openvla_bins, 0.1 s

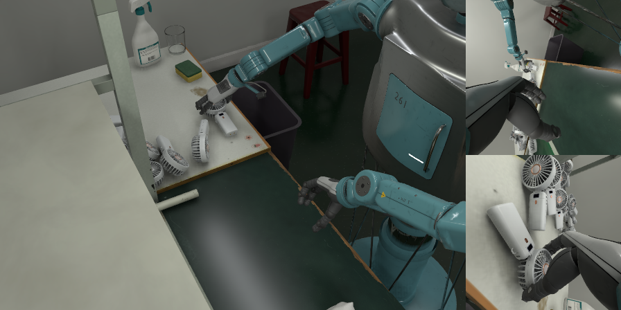R -64 -166 1647, -22 31 92, -87 36 -33, 83, tips 15 -5 124, 21 94 128, 4 92 125. L 183 137 1146, -45 71 54, 21 67 -71, 65, tips 15 -7 124, 21 -87 125, 4 -87 126. Camera 1073, -3 -72 -69

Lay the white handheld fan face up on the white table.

128 128 128 128 128 128 223 128 127 129 128 128 128 128 128 128 128 128 128 128 128 128 174 128 128 128 128 128 128 128 128 128
